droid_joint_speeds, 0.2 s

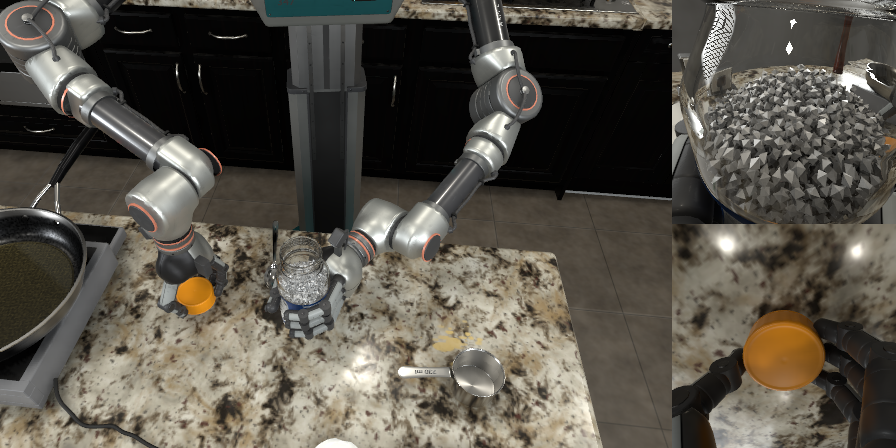R joints 76 38 -100 91 79 -72 -89, 624 -264 41, -1 0 -100, -81 58 1, 58, tips 0 -38 144, 23 33 146, 0 38 147, -23 26 146. L joints 52 13 -72 59 -136 -9 -80, 728 -98 122, 70 -71 -8, -72 -70 0, 24, tips 0 28 143, 23 -13 143, 0 -13 144, -23 -18 144. Torso joints 862. Base. Camera 1130 -47 757, -68 4 -73, 6 100 0

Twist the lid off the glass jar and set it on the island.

[-0.12, -0.02, -0.02, -0.08, -0.10, 0.12, 0.03, 0.66, 0.000, 0.000, 0.000, 0.000, 0.000, 0.000, 0.000, 0.000, 0.000, 0.000, 0.000, 0.000, 0.32, 0.17, -0.55, 0.08, -0.03, -0.23, 0.46, 0.93, 0.000, 0.000, 0.000, 0.000, 0.000, 0.000, 0.000, 0.000, 0.000, 0.000, 0.000, 0.000, 0.000, 0.000, 0.000, 0.00]
